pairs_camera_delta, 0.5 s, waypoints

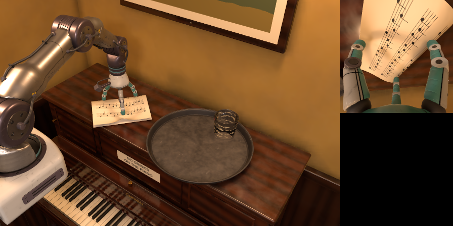R -183 -45 1226, -1 78 62, -23 -61 76, 119, tips 0 -69 123, 59 34 123, -59 34 123. Camera 1892, 1 -78 -63

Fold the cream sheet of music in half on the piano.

position x=+0 y=+14 z=+14 rotation rx=+0.4 ry=-0.4 rz=-0.4 thumb thumb_x=+0 thumb_y=+0 thumb_z=+0 index index_x=+0 index_y=+0 index_z=+0 middle middle_x=+0 middle_y=+0 middle_z=+0
